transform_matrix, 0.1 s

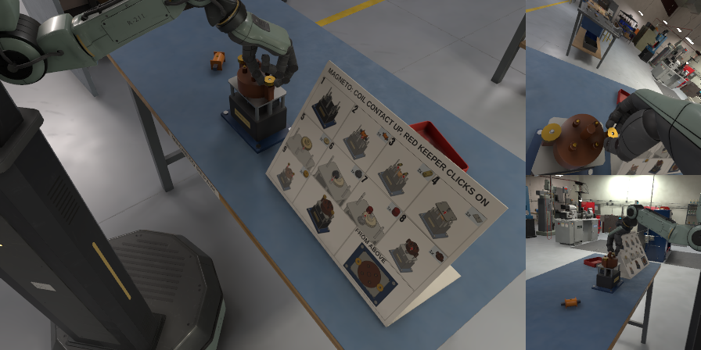R 268 -420 186, 0 0 -100, 26 -96 0, 16, tips 20 41 148, 31 75 150, 8 77 149, -14 50 69. Base. Camera -461 -545 738, 63 12 -77, 17 -99 -2
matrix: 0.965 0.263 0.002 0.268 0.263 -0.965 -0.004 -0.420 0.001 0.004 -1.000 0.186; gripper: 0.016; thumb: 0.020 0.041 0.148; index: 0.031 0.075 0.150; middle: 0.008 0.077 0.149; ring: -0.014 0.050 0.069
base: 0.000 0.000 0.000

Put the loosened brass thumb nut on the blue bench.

matrix: 0.922 0.387 0.002 0.268 0.387 -0.922 -0.004 -0.421 0.001 0.004 -1.000 0.187; gripper: 0.002; thumb: 0.021 0.056 0.143; index: 0.030 0.067 0.148; middle: 0.008 0.070 0.148; ring: -0.014 0.051 0.068
